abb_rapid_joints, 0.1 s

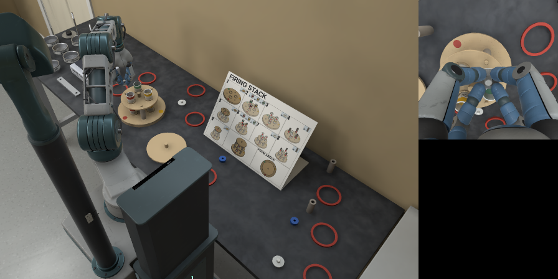R joints 15 27 44 69 0 67 34, 584 -367 926, 0 0 -100, 25 -97 0, 18, tips 0 -17 158, 18 0 158, 0 20 158, -20 0 158. Torso joints 594. Base. Camera -548 265 1907, 47 -48 -74, -72 -70 0
MoveAbsJ [15.1,26.7,44.4,68.9,-0.4,66.6,34.2], vmax, fine, tool0;
g_MoveTo 18.1;
Set_thumb [0.0,-17.3,158.1];
Set_index [17.9,0.0,157.7];
Set_middle [0.0,19.8,158.0];
Set_ring [-19.9,0.0,157.6];
Set_torso [593.8];
Set_base [0.0,0.0,0.0];

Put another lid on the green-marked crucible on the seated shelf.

MoveAbsJ [19.3,25.5,46.0,64.1,-0.1,69.9,30.9], vmax, fine, tool0;
g_MoveTo 3.4;
Set_thumb [0.0,-4.4,152.0];
Set_index [-0.1,0.0,147.8];
Set_middle [0.0,0.8,148.0];
Set_ring [-2.0,0.0,148.6];
Set_base [-0.1,0.0,0.0];
